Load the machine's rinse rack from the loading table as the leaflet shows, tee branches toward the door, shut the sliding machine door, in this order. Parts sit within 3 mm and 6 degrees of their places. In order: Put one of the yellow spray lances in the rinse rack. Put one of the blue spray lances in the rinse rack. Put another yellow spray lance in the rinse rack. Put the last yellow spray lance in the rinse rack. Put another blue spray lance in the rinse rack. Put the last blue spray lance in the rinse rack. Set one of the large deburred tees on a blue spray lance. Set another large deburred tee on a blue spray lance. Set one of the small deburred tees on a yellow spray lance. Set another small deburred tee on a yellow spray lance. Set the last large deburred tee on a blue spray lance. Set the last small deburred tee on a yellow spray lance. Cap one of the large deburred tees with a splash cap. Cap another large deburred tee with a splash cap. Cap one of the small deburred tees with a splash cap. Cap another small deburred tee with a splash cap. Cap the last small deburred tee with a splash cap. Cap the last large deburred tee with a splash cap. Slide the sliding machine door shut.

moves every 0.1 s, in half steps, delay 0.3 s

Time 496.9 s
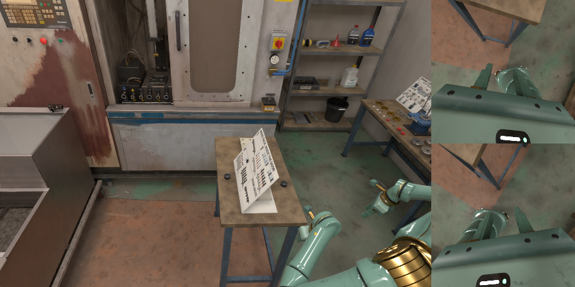C537 R679739442474594523567500575046e760696428 L599738404497594534600500507046e552705329

B494472507
B494473506
B494475505
B495477505
B496479505
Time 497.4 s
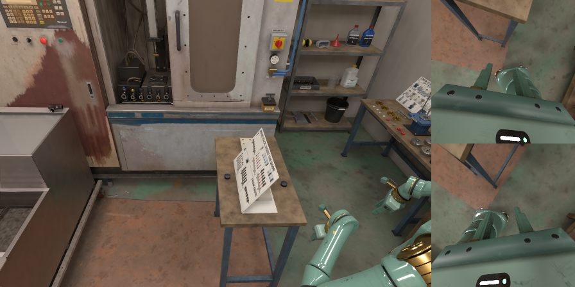C537 R691739446474594523565500576046e774696435 L612738406496594534600500510046e569705330

B496481505
B495482504
B496483503
B497485503
B497488503
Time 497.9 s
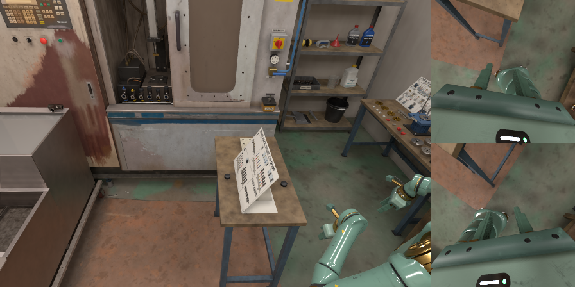C537 R700739449474594522563499577046e787695439 L621739408496594534599500511046e583705333

B497490503
B498491502
B499492502
B499494501
hold
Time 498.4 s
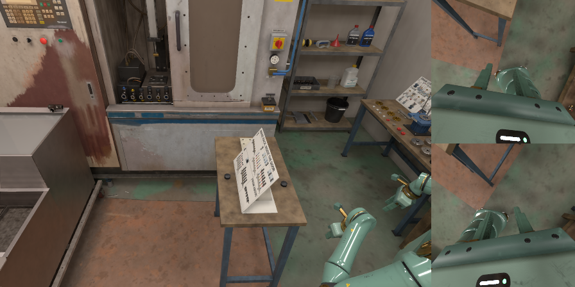C537 R707739452473594522562500578046e794694442 L630739409496594534599500513046e591706333

hold
hold
B501499500
B503497502
B506494504
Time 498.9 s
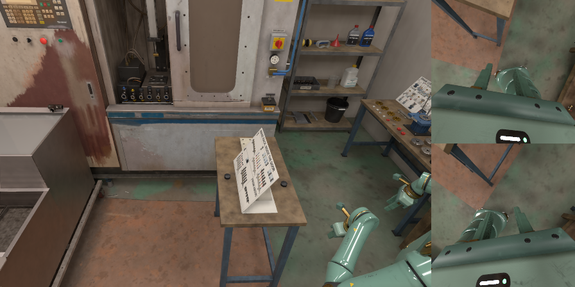C537 R709739452473594522562500578046e796694443 L632739409496594534599500513046e593706334

B509491506
B513488508
B516485510
B519483512
B522480514
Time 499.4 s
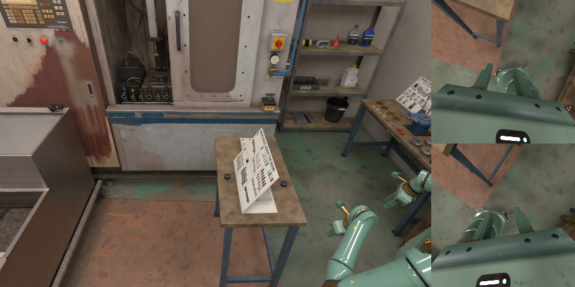C537 R709739456473594521561499579046e796694447 L632739412495594534599500514046e594706336

B524477516
B527475517
B529473518
B531471519
B533470520
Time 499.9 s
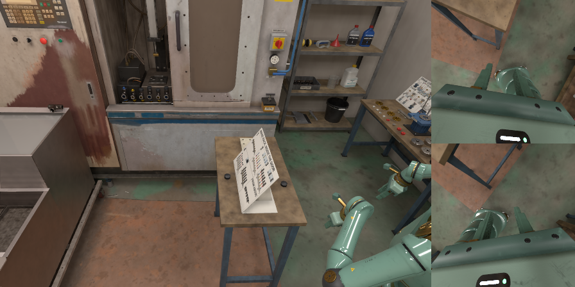C537 R707739472472594520557500582046e795694465 L633739424493594533598500519046e599706345

B534469521
B535468522
B535468523
B536467523
B536467522
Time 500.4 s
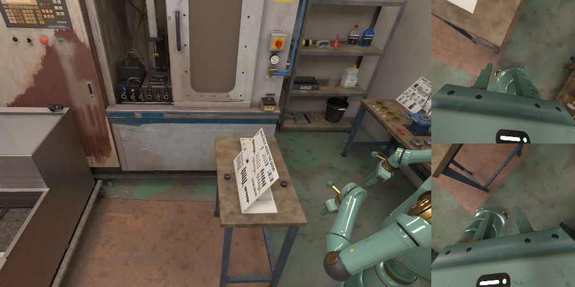C537 R704739494471594518551500586046e791694494 L633739441491594533596500526046e605706360

B536467522
B535468522
B533469521
B532471520
B531472519
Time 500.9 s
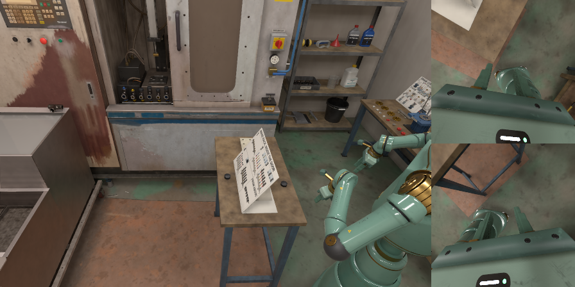C537 R698739520469594515543500590046e785694526 L632739460488594532594500535046e610706377

B529473518
B527475517
B524478515
B521480514
B519482512
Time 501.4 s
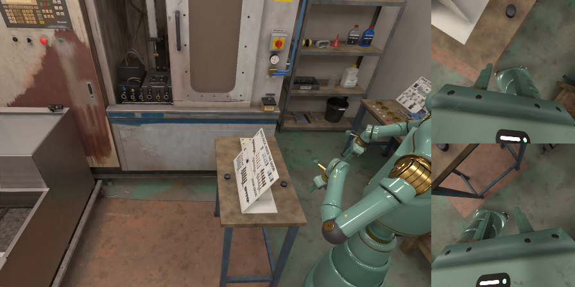C537 R691739541468594513537500593046e777694554 L629739477486594531591500541046e614706392

B516485510
B512488508
B509492506
B506495503
hold
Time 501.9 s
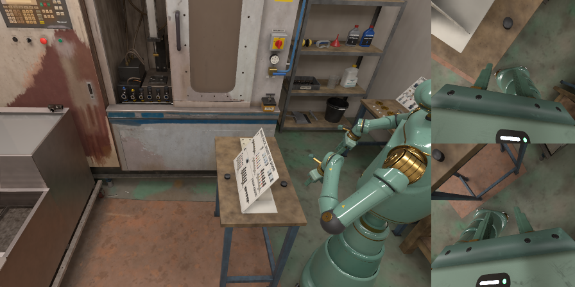C537 R686739554468594511532500595046e771694572 L627739487485594530589500545046e616706402

hold
hold
hold
hold
L498504506500500500504
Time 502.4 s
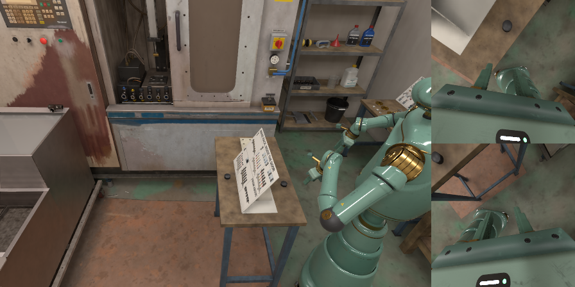C537 R685739556468594511532500595046e769694576 L626739489484594530589500546046e616706405

L493508513500498500500
L489514526
L483522536500496500500
L476528544500494500500
L472532549500494500500
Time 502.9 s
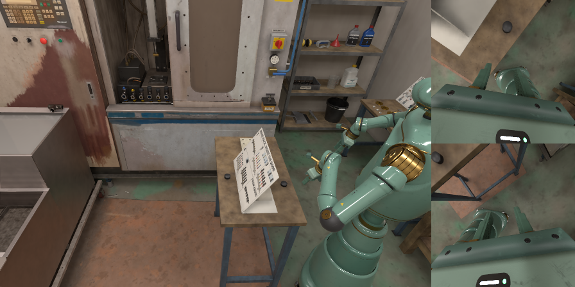C537 R685739556468594511532500595046e769694576 L626740490484594530588500547050e616706406

L473534552502494501500
L475534553502494501500
L473534552500494500500
L473536552500494500500
L473536552502494501500
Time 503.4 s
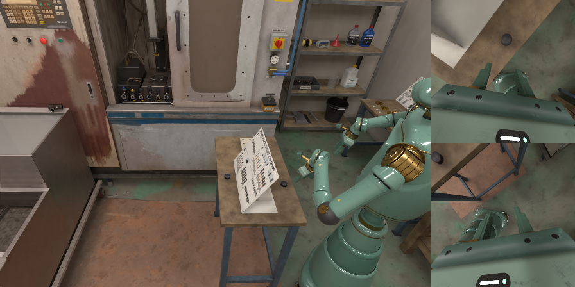C537 R685739556468594511532500595046e769694576 L619749503483594529586500551050e618710416

L476536551502494501500
L478540545
L480546538502498501500
L484548526
L488546515
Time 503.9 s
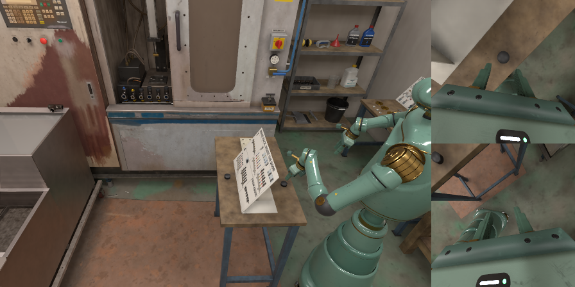C537 R685739556468594511532500595046e769694576 L612759517482594527583500556050e620712429

L493534508
L496522505
L499510504500498500500
hold
hold
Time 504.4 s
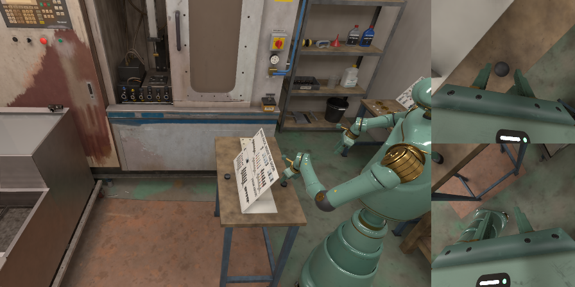C537 R685739556468594511532500595046e769694576 L608770522481594528583500556050e623713435

hold
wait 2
L500496500
L500494500
hold
hold
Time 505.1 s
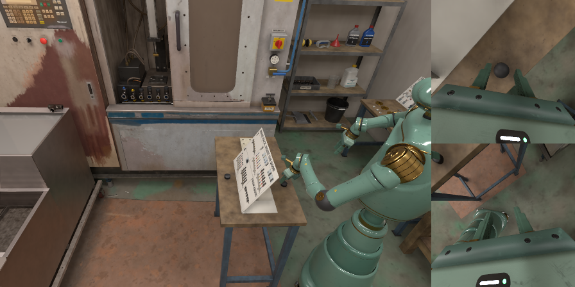C537 R685739556468594511532500595046e769694576 L608771523481594527582500557050e623713436

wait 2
L501502498
L501504498
L499508496
L499510496
L499512496
L501510498
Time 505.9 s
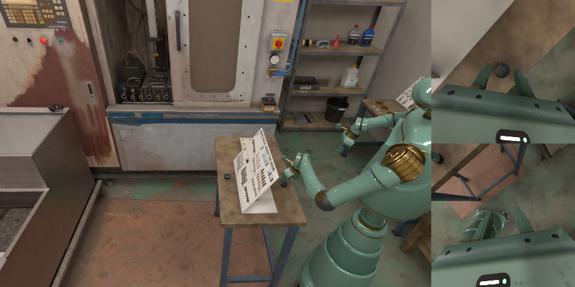C537 R685739556468594511532500595046e769694576 L608771523481594527582500557050e623713436

L501510498
L501512498
L500512500
L502510501
L502510501501502503500
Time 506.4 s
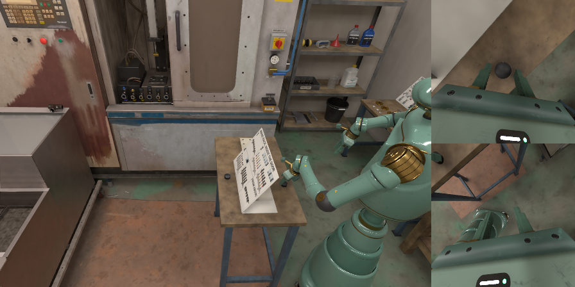C537 R685739556468594511532500595046e769694576 L608774522481594527582500557050e624714435

L500512500
L500512500500500500500
L500508500
L501504498
hold
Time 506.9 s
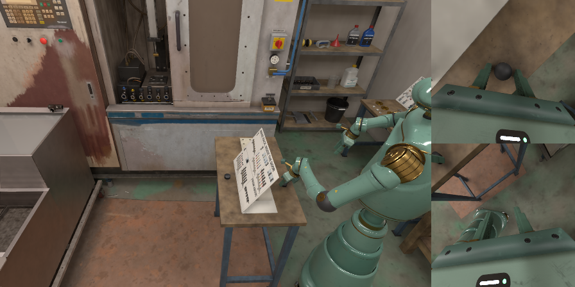C537 R685739556468594511532500595046e769694576 L608777522481594528583500556050e625714436

L501500498
hold
hold
L500500500500500500460
L500500500500500500460
L501500498500500500490
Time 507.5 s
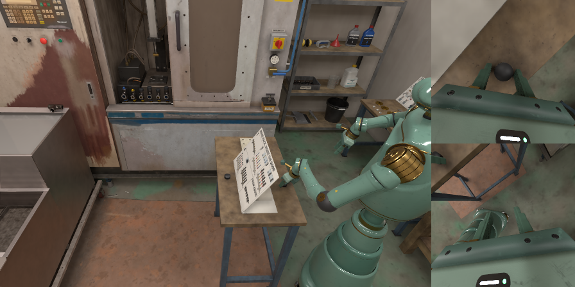C537 R685739556468594511532500595046e769694576 L608778522481594528583500556050e625715436

L500498500500500500490
L500498500500500500490
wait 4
L501496498
L501492498
L500484500
L502476501
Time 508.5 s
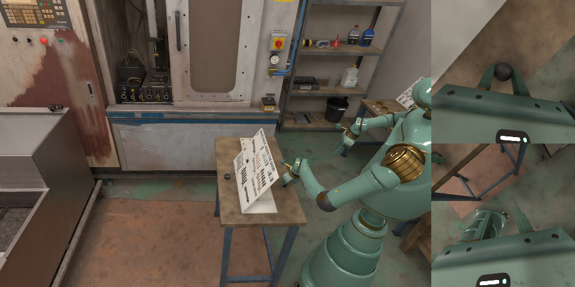C537 R685739556468594511532500595046e769694576 L608778522481594528583500556037e625715436

L500472500
L500474500
L500482500
L502488501
hold
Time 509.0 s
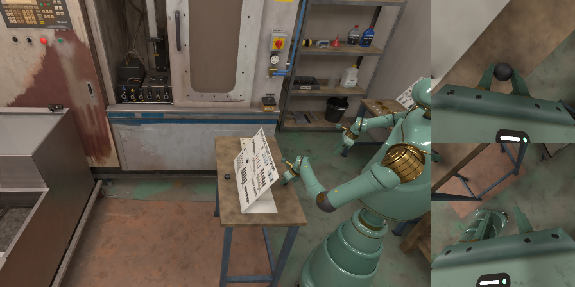C537 R685739556468594511532500595046e769694576 L608774522481594528583500556037e624714435

hold
hold
L501492498
L503482497
L505466491
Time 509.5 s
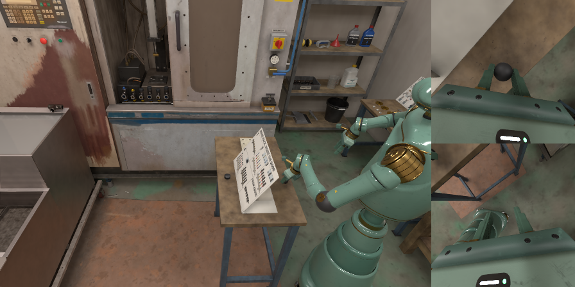C537 R685739556468594511532500595046e769694576 L608771522481594528583500557037e624714435

L508454488
L513448481
L518444474500502500500e485492478
L527448467500504500500
L533454461498504499500
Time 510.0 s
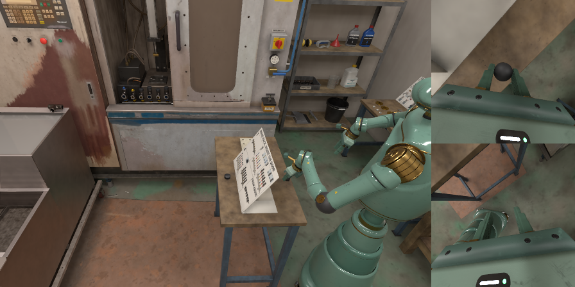C537 R685739556468594511532500595046e769694576 L610763520481594528583500556037e622713433

L540460455498504499500
L541462451498506499500
L541464451498506499500
L540464453498506499500
L540466453498506499500
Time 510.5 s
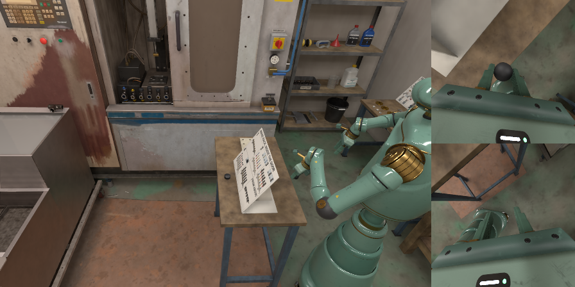C537 R685739556468594511532500595046e769695576 L618750510481594529584500554037e620712425

L541468455498506499500
L538470458500506500500
L532476463500506500500
L525484473499504497500
L517490483
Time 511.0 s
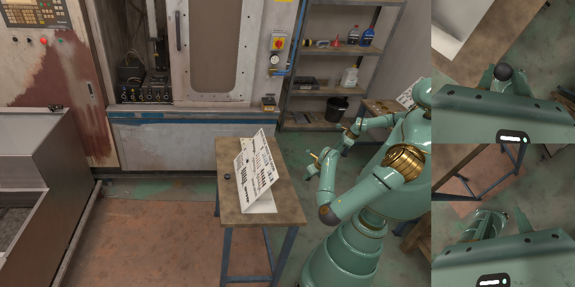C537 R685739556468594511532500595046e769695576 L629741498483594530587500549037e619711416

hold
L503500497
hold
hold
hold
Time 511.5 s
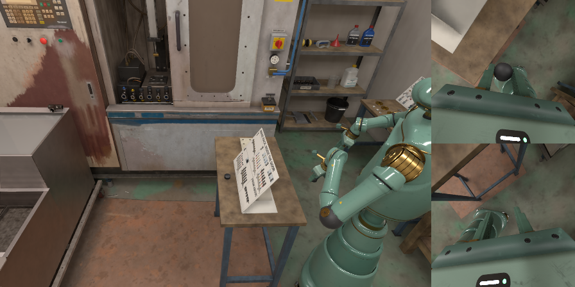C537 R685739556468594511532500595046e769695576 L633738493485594530588500547037e619710412

B498502499
B495505497
B491508494
B487512492
B483515490
B479518488
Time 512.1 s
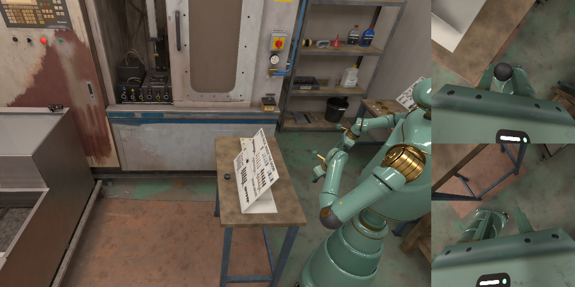C537 R685739554468594511532500595046e770695575 L634738492485594530589500546037e619710411

B476522486
B473525484
B470527482
B468529481
B466531480
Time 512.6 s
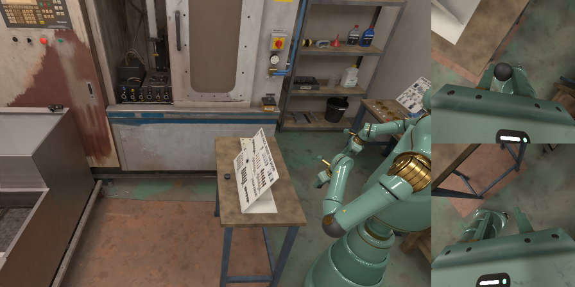C537 R691739541468594513536500593046e776695560 L637738481486594530591500542037e618710402

B464532478
B463534477
B462535477
B461536477
B461536477
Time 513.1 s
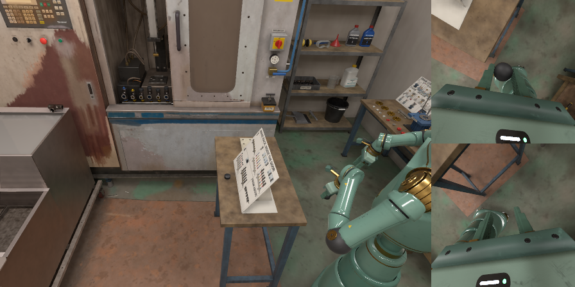C537 R699739518469594515543500590046e785695531 L641738462488594531594500535037e617710385

B462535477
B462535477
B463534478
B465532479
B467530480
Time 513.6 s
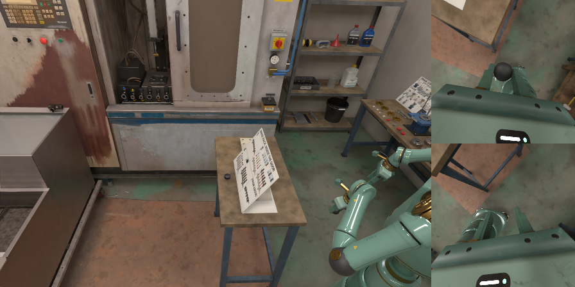C537 R706739494471594518550500586046e793695497 L643738442491594532596500528037e613710366

B469528482
B471526483
B474523485
B478521486
B481518488
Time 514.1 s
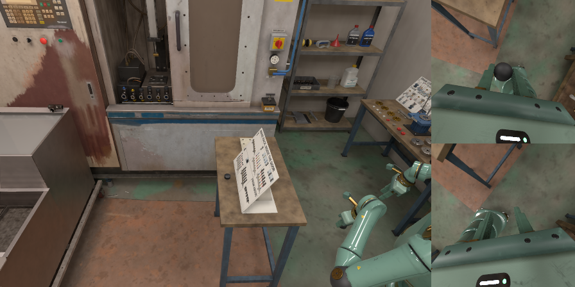C537 R711739467472594520557500582046e798695466 L644738421494594533598500520037e608710349

B484514491
B488510493
B492507495
hold
B499502500
